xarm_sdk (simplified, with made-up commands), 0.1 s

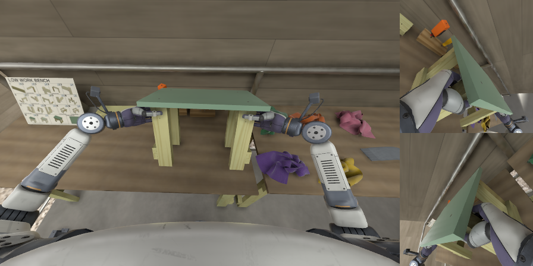R 500 -174 333, 6 100 -1, 89 -6 -45, 29, tips 16 33 123, 25 76 126, 4 77 125, -12 86 122, -28 88 109. L 517 155 334, -4 -100 0, -89 3 45, 32, tips 15 -33 124, 22 -79 128, 3 -80 126, -13 -85 122, -27 -88 109. Base. Head 0 52. Camera 129 0 699, 61 0 -79, 0 -100 0
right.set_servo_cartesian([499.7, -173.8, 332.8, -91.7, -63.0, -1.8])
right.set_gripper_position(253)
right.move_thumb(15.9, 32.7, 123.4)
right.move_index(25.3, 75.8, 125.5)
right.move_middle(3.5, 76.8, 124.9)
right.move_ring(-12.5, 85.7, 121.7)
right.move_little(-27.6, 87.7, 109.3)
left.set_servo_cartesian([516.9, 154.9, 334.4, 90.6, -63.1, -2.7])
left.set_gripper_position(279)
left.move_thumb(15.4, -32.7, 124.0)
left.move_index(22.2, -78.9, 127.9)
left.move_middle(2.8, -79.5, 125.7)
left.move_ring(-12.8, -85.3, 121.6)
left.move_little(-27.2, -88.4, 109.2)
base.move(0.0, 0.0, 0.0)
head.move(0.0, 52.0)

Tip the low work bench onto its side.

right.set_servo_cartesian([494.0, -169.7, 347.4, -90.1, -56.3, -2.5])
right.set_gripper_position(125)
right.move_thumb(23.7, 71.7, 102.2)
right.move_index(22.6, 52.5, 119.7)
right.move_middle(4.6, 54.3, 117.1)
right.move_ring(-12.5, 85.3, 121.7)
right.move_little(-27.6, 87.6, 109.4)
left.set_servo_cartesian([508.2, 148.5, 346.5, 90.1, -56.7, -2.8])
left.set_gripper_position(147)
left.move_thumb(23.8, -72.1, 102.9)
left.move_index(21.3, -58.5, 125.1)
left.move_middle(4.4, -54.9, 118.2)
left.move_ring(-12.8, -85.4, 121.6)
left.move_little(-27.3, -87.9, 109.4)
head.move(-0.2, 52.0)
